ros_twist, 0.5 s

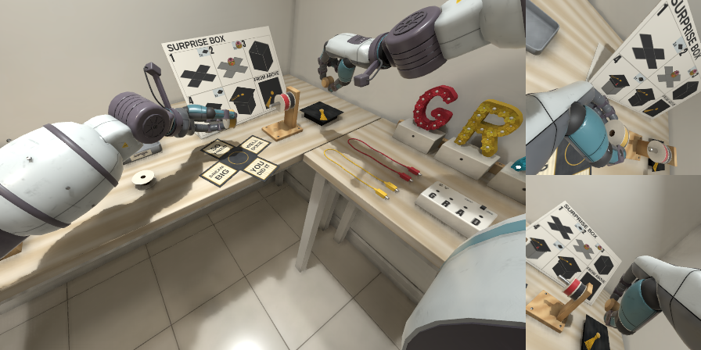R 618 -589 202, 46 -30 -84, 86 -8 50, 9, tips 22 38 153, 24 79 154, 9 56 78. L 764 -331 111, -19 -96 -22, -79 2 61, 47, tips 21 -21 154, 30 -88 155, 6 -88 155. Camera 242 -52 435, 57 -46 -69, -63 -78 0

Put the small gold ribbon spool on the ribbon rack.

right_twist: {linear: {x: 0.000, y: 0.000, z: 0.000}, angular: {x: 0.00, y: 0.00, z: 0.00}}
right_gripper: {position: 0.000}
right_thumb: {thumb_x: 0.000, thumb_y: 0.000, thumb_z: 0.000}
right_index: {index_x: 0.000, index_y: 0.000, index_z: 0.000}
right_middle: {middle_x: 0.000, middle_y: 0.000, middle_z: 0.000}
left_twist: {linear: {x: -0.017, y: -0.093, z: 0.002}, angular: {x: -0.28, y: 0.19, z: 0.16}}
left_gripper: {position: 0.032}
left_thumb: {thumb_x: 0.000, thumb_y: 0.000, thumb_z: 0.000}
left_index: {index_x: 0.000, index_y: 0.000, index_z: 0.000}
left_middle: {middle_x: 0.000, middle_y: 0.000, middle_z: 0.000}
